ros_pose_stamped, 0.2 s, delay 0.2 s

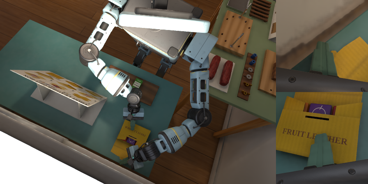R 539 169 49, 54 35 -77, 52 -85 -2, 0. L 722 224 22, 56 -43 -71, -66 -75 -6, 0. Base. Camera 730 220 1069, -36 -13 -93, -54 84 9
right_pose: {position: {x: 0.5388, y: 0.1690, z: 0.0492}, orientation: {x: -0.906, y: -0.251, z: -0.326, w: 0.101}}
right_gripper: {position: 0.0000}
left_pose: {position: {x: 0.7215, y: 0.2241, z: 0.0215}, orientation: {x: 0.861, y: -0.335, z: 0.368, w: 0.108}}
left_gripper: {position: 0.0000}
base: {forward: 0.0000, left: 0.0000, turn_left: 0.000}

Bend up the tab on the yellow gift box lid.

right_pose: {position: {x: 0.5404, y: 0.1668, z: 0.0353}, orientation: {x: -0.910, y: -0.251, z: -0.318, w: 0.094}}
left_pose: {position: {x: 0.7233, y: 0.2244, z: 0.0132}, orientation: {x: 0.868, y: -0.332, z: 0.352, w: 0.116}}
base: {forward: 0.0000, left: -0.0001, turn_left: 0.000}
